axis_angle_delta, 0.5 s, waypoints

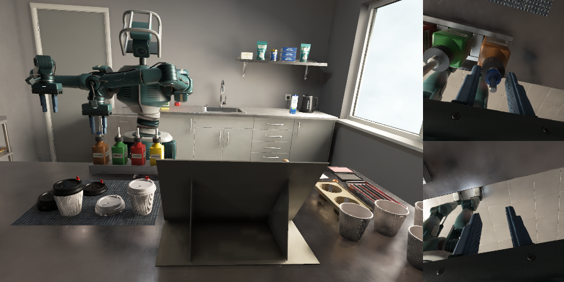R 279 -379 262, 0 0 -100, 1 -100 0, 36. L 368 -132 189, 0 0 -100, 1 -100 0, 36. Base. Camera 1457 290 467, -96 7 -27, 6 100 5

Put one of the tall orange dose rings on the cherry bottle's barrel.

right position: 0.0 0.0 0.0; rotation: 0.64 -0.67 -0.37 0.6
left position: -0.1 0.0 2.0; gripper: 3.8
base: 0.0 0.0 0.0
